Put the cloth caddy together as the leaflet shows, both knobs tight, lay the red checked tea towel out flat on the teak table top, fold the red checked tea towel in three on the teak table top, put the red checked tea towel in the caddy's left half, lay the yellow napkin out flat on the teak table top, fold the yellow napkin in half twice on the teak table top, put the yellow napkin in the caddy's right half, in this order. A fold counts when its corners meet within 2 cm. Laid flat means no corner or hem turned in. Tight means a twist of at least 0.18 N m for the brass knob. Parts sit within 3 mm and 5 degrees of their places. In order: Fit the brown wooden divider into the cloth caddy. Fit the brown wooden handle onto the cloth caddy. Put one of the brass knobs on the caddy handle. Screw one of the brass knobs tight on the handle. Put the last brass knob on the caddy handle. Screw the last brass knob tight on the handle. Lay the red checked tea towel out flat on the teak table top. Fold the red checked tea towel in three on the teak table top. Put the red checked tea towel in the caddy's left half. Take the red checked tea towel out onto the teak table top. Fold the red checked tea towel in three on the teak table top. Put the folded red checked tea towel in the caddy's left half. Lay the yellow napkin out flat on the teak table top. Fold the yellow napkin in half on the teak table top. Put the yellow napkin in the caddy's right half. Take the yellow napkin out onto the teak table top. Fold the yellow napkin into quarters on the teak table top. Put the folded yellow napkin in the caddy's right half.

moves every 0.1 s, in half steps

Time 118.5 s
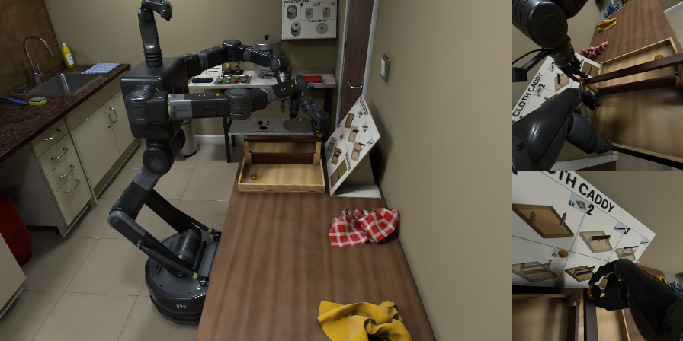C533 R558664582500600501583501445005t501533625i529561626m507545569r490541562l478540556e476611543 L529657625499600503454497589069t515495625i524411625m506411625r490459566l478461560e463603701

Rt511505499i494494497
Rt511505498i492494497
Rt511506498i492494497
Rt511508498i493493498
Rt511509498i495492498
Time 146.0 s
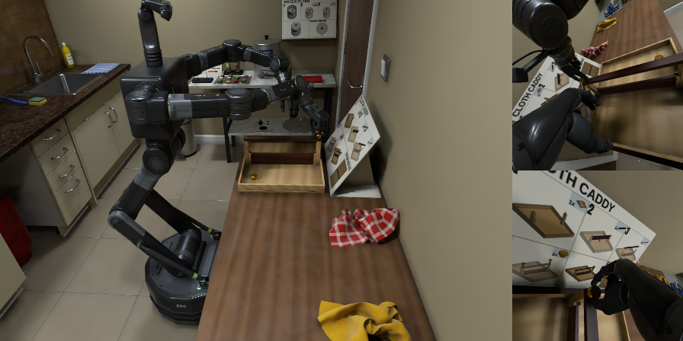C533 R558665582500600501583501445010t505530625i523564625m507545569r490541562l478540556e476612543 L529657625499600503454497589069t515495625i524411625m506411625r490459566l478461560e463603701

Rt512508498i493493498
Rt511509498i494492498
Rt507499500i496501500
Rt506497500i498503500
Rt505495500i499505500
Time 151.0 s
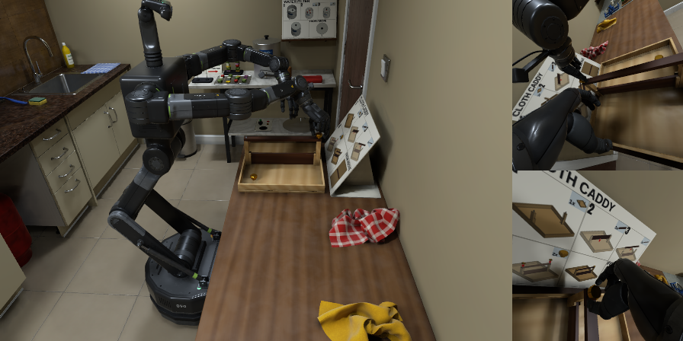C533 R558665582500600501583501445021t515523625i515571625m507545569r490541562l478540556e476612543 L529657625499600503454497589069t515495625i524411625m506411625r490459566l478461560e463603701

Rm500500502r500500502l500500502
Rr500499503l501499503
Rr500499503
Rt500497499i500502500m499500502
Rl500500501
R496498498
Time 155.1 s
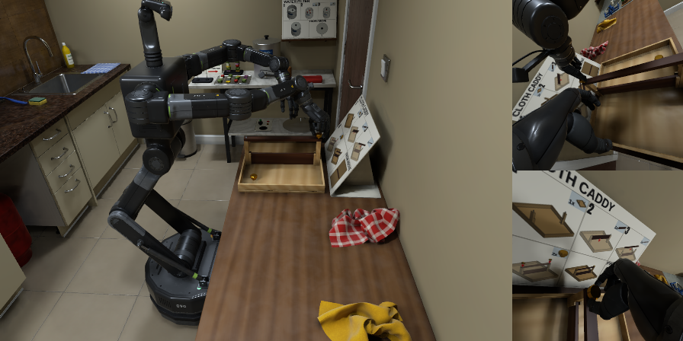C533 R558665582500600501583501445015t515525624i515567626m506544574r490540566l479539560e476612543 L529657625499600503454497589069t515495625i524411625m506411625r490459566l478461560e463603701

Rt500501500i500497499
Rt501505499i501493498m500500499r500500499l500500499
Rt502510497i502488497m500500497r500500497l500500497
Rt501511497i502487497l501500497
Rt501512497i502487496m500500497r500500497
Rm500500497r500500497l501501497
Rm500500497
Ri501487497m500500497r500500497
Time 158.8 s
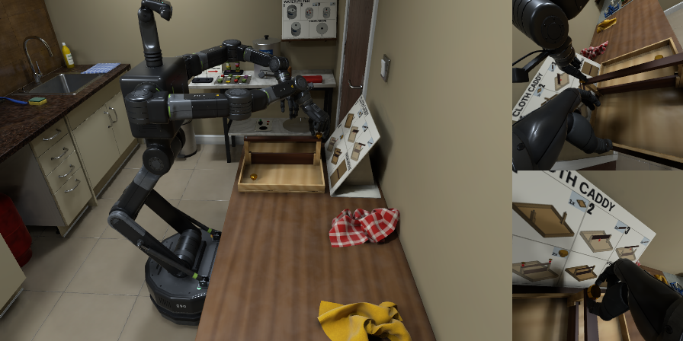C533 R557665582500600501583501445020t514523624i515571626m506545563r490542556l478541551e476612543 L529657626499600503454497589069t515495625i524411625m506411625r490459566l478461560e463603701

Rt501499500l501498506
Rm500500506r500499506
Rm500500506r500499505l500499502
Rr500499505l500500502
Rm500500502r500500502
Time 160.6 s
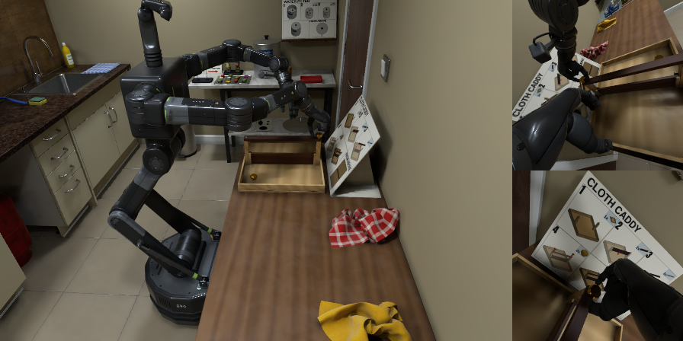C533 R558665582499600501600501501021t515522624i515572626m507543574r490540566l479539559e477614526 L529657625499600503454497589069t515495625i524411625m506411625r490459566l478461560e463603701

R496496498501434498500
R496496498500432500500
R496498498500440500500
R499496497501464498500
hold
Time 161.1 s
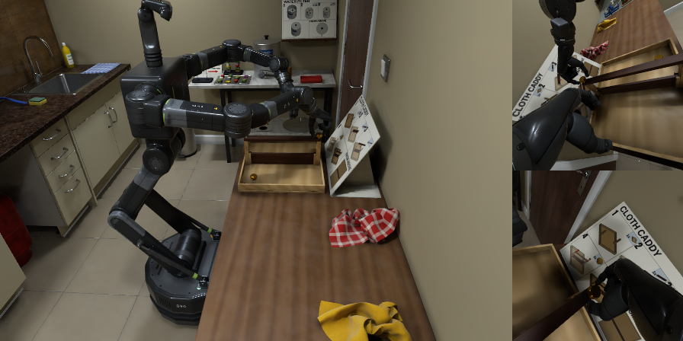C533 R558665583499600501590500544021t515522624i515572626m507543574r490540566l479539559e476617520 L529657625499600503454497589069t515495625i524411625m506411625r490459566l478461560e463603701

R496498498502498501500
hold
R498498499500500500500
hold
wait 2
Rt500503500i500493499
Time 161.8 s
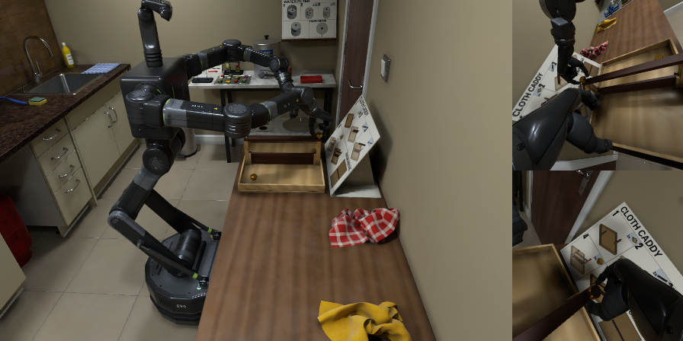C533 R558665583499600501590501544021t515522624i515572626m507543574r490540566l479539559e476617520 L529657626499600503454497589069t515495625i524411625m506411625r490459566l478461560e463603701

Rt500504500
Ri500493499
Rt500503500i500499500
Rt500503500
Rt500501500i501497500
Rt500506499i501492498m500500498r500500498l500500499
Rt501510497i502487496m500500497r500500497l500500497
Rt501511497i502486496m500500497
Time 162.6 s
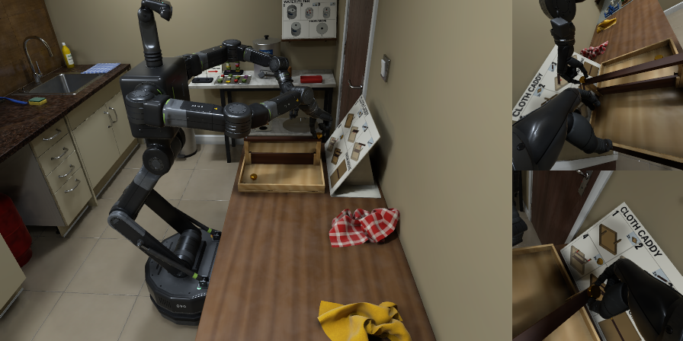C533 R558665583499600501590501544013t515527624i515566625m507543572r490540564l479539557e476617520 L529657626499600503454497589069t515495625i524411625m506411625r490459566l478461560e463603701

Rt501512497m500500497r500500497l501500497
Rm500500497r500500497l501501498
Rm500500497l501501498
Rm500500497r500500497l500500498
hold
Rm500500497r500501497l500500498
hold
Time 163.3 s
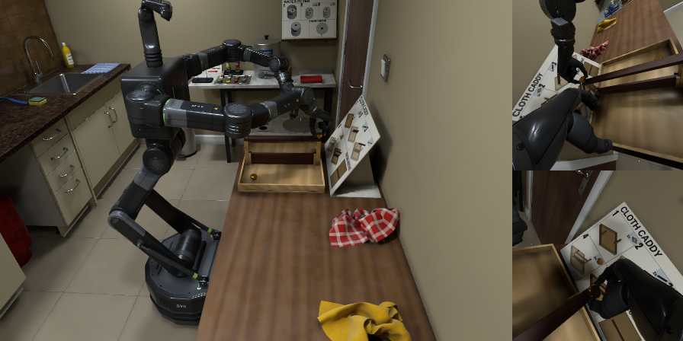C533 R558665583499600501590500544013t515527624i515566625m507544566r490540558l479540553e476617520 L529657626499600503454497589069t515495625i524411625m506411625r490459566l478461560e463603701

hold
Rm500501498r499501498l500501499
hold
hold
Rm500501499r500502499l500501499
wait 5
R496498498500504500500
R496498498500516500500
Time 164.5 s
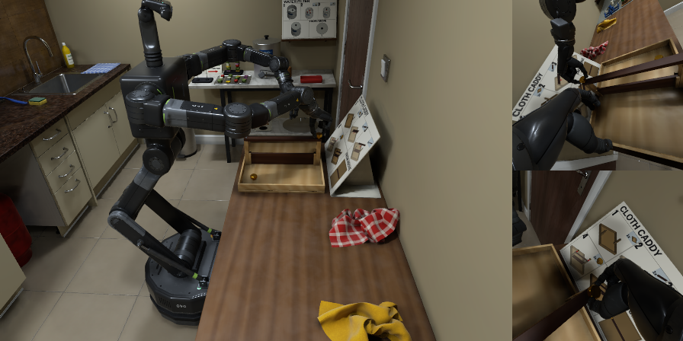C533 R558665583499600501590501543014t515527624i515566625m507545563r490543556l478542551e476617520 L529657626499600503454497589069t515495625i524411625m506411625r490459566l478461560e463603701

R496498498500526500500
R497498496500532500500
R497498496500534500500
R497496496500534500500
R497496496500534500500t505511498
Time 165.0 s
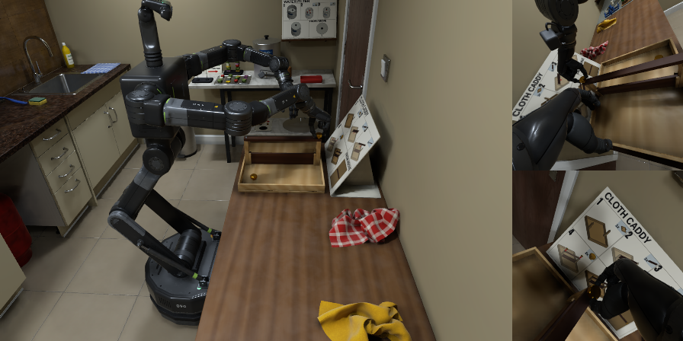C533 R558665583499600501599501517014t512527624i516566625m507545563r490543556l478542551e477616522 L529657626499600503454497589069t515495625i524411625m506411625r490459566l478461560e463603701

R498496499500534500500
R498496499500534500500
R497498501498534499500t507512497
R497498501498534499500
R496498500500534500500t509512497
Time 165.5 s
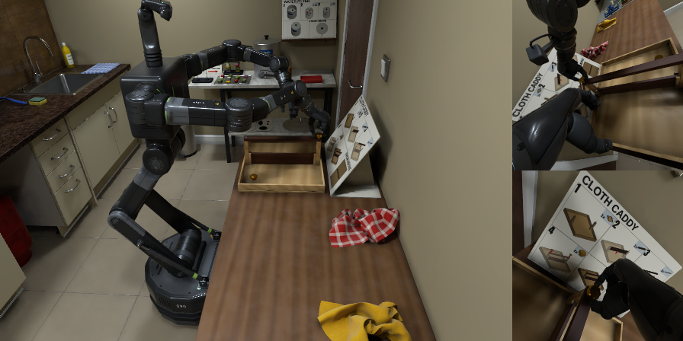C533 R558665582500600501599501488014t511527624i516565625m507545563r490543556l478542551e477615527 L529657625499600503454497589069t515495625i524411625m506411625r490459566l478461560e463603701

R496498498500532500500
R496498498500524500500
R496496498500516500500
R497496496500512500500t510512497i500489497
R497498496500512500500
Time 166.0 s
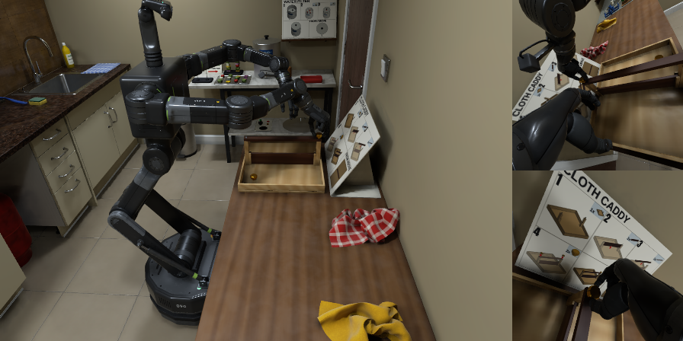C533 R558665582500600501596501471014t513526624i515565625m507545563r490543556l478542551e477615532 L529657625499600503454497589069t515495625i524411625m506411625r490459566l478461560e463603701

R496498498500512500500
R498498504500512500500
R497496501500512500500
R496496500500512500500
R497496501501510498500
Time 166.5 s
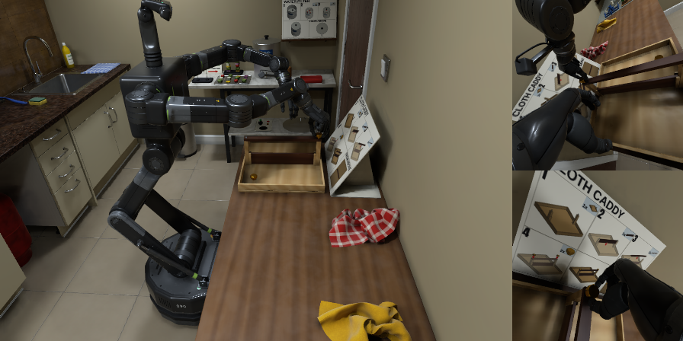C533 R558665581500600501592501462013t514527624i515564625m507545563r490543556l478542551e477615535 L529657625499600503454497589069t515495625i524411625m506411625r490459566l478461560e463603701

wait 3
R498498499t508511498i501492498
Rt503505499i500496499
Rt500499500i500501500
Rt500499500
Rt501498500i500502500
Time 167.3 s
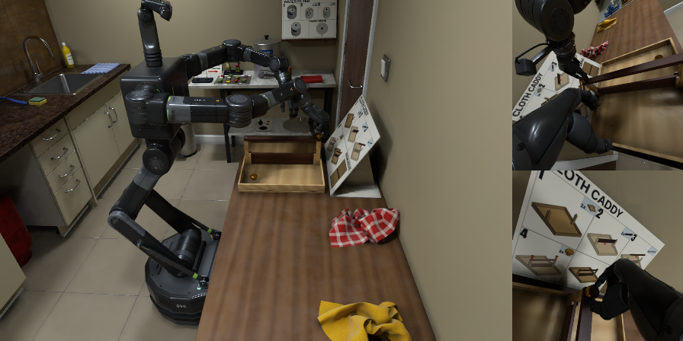C533 R558665581500600501592500460016t512525624i515566625m507545563r490543556l478542551e477615535 L529657626499600503454497589069t515495625i524411625m506411625r490459566l478461560e463603701

Rt501498500i500502500
Rt501497500i500503500
hold
Rt501499500i500502500m500499502r500499501l500499501
Ri500502500m500499505r500499502
Ri500502500m500499506r500498506l501498505
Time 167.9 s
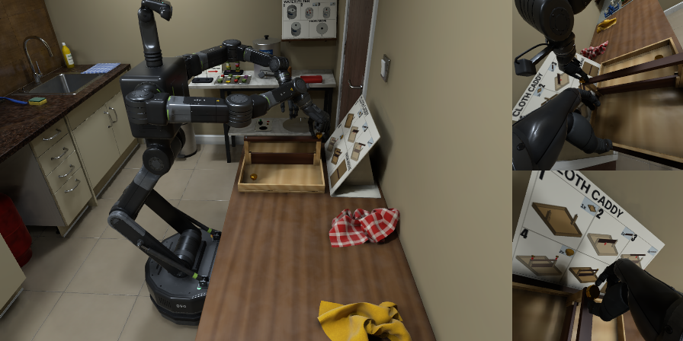C533 R558665581500600501592500460020t514522624i515570625m507544566r490542557l478541552e477615535 L529657626499600503454497589069t515495625i524411625m506411625r490459566l478461560e463603701

Rt501500500m500500506r500499504l500499503
Rm499500506l501499506
Ri500501500m499499505r500498503
Rr500498503l501499504
Rm500500502r500499503l500500502
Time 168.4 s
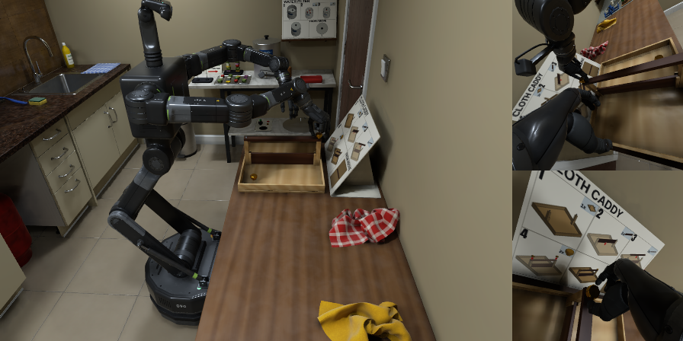C533 R558665581500600501592500460021t515522624i515572625m506543573r490539564l479539559e477615535 L529657625499600503454497589069t515495625i524411625m506411625r490459566l478461560e463603701

Rr500500502l500500501
hold
Rr500501501
Rr500501501
hold
R496498498500492500500
R494498499500470500500
R494498499500446500500
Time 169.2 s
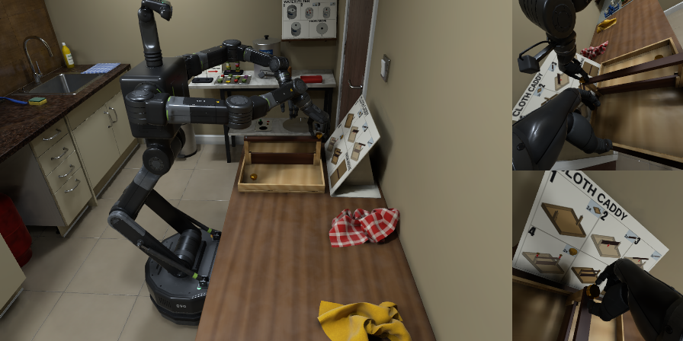C533 R557665582500600501596500473021t515522624i515572625m506543574r490540566l479539559e477615532 L529657626499600503454497589069t515495625i524411625m506411625r490459566l478461560e463603701

R494496499500434500500
R494496499502432501500
R494496499502432501500
R495498497503434499500
R496498500501434498500
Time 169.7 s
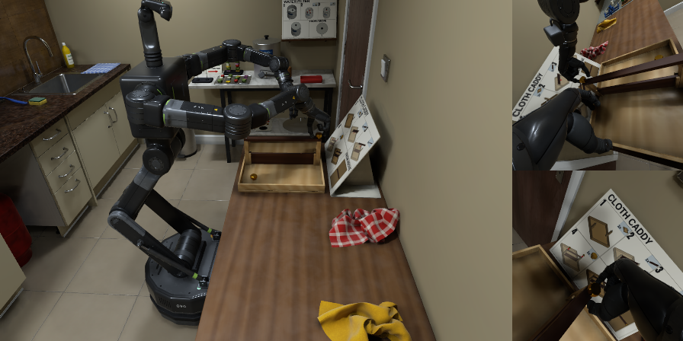C533 R557665582499600501596501529021t515522624i515573625m506544574r490540566l479539559e476618520 L529657625499600503454497589069t515495625i524411625m506411625r490459566l478461560e463603701

R496498500501434498500
R496496500500440500500
R496498498500464500500i500498501
R496498498500484500500i500497501
R496498498
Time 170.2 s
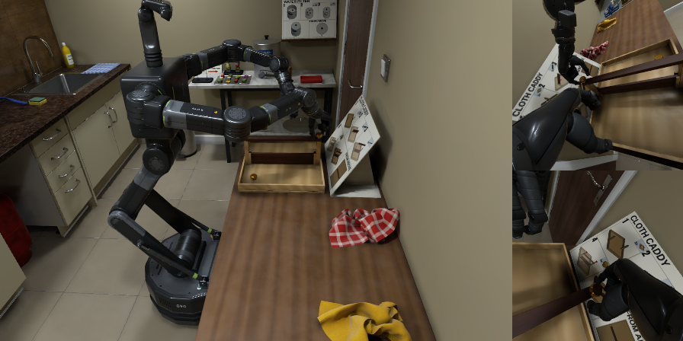C533 R557665583499600501580501560022t515522624i515573626m506544574r490540566l479539559e476620519 L529657626499600503454497589069t515495625i524411625m506411625r490459566l478461560e463603702

hold
Ri500496499
R496498498
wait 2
Rt501499501i501495499
R496496498t500504501i500497500
Ri500498499
Rt500505500i500498500
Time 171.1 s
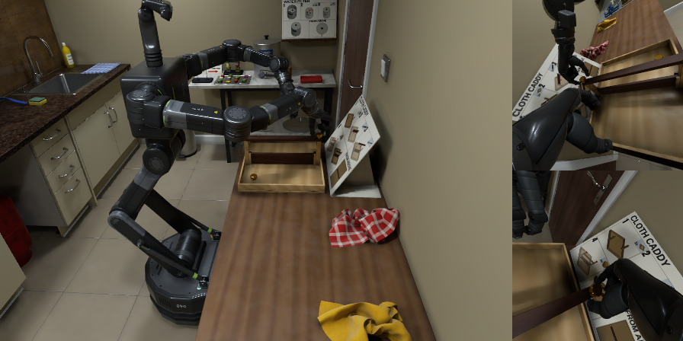C533 R557665583499600500580501560018t515525625i515573626m506544574r490540566l479539559e476620519 L529657625499600503454497589069t515495625i524411625m506411625r490459566l478461560e463603701

Rt500506500
Rt500506500i500499500
Rt500505500
Rt500505500
Rt500505500
Rt500503499i501495499
Rt500507497i501490498m500500498r500500499l500500499
Rt501511496i502486497m500500497r500500497l500500497
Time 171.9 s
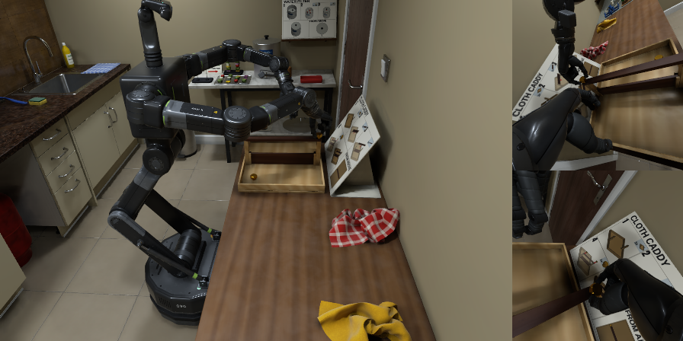C533 R557665583499600500580501560011t515532624i515572625m506544573r490540565l479539559e476620519 L529657626499600503454497589069t515495625i524411625m506411625r490459566l478461560e463603701

Rt501513496i502485497m500500497l501500497
Rm500500497r500500497
Rm500500497r500500497l501501498
Rm500500497l500500498
Rm500500497r500500497l500500498
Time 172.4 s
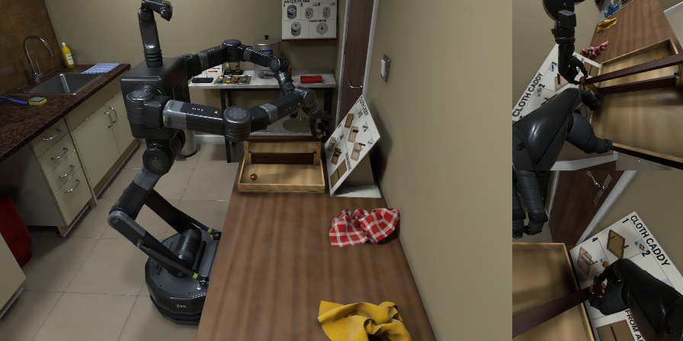C533 R557665583499600500580501560010t515533624i515572625m506544568r490540561l479540555e476620519 L529657625499600503454497589069t515495625i524411625m506411625r490459566l478461560e463603702

Rm500500497r500500497l500500498
hold
Rm500500497r500501498l500501498
hold
hold
Rm500501498r499501499l500501499
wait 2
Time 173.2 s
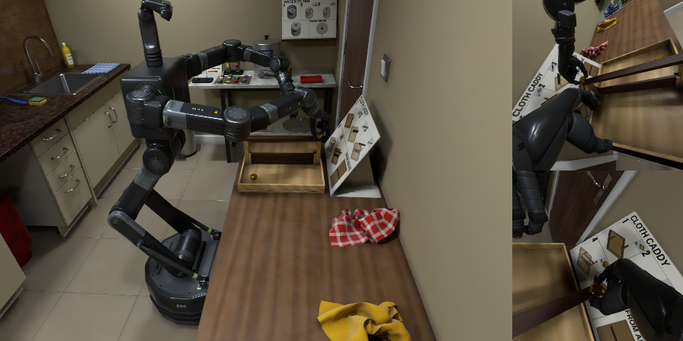C533 R557665583499600500580501560011t515533624i515572625m506545562r490542557l478542551e476620519 L529657626499600503454497589069t515495625i524411625m506411625r490459566l478461560e463603702

Rr500501499
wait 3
R496496498501506498500
R496498498500528500500
R496498498500552500500
R496498498500564500500
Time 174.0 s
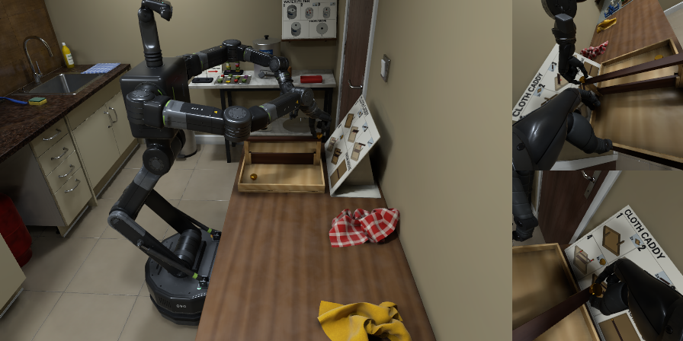C533 R557665583499600501589501545011t513533624i516571625m506545562r490542556l478542551e476619519 L529657626499600503454497589069t515495625i524411625m506411625r490459566l478461560e463603702

R497498496500568500500
R500498496500568500500t506512496r500501499
R500496496500566500500t509512497
R498496495500550500500
R496496498500536500500t511513496i499487497
